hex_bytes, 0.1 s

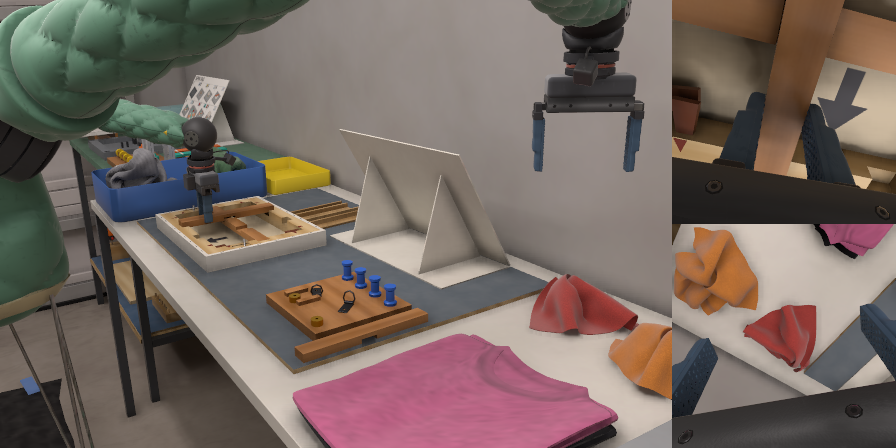R 341 208 902, 0 100 0, -98 0 19, 110. L -352 468 1592, -3 100 5, 50 5 -86, 29. Base. Camera 530, -1 30 95, 100 4 0

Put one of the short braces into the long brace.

8008008008008008000007FD7FC8147E87FE800FFF800800800
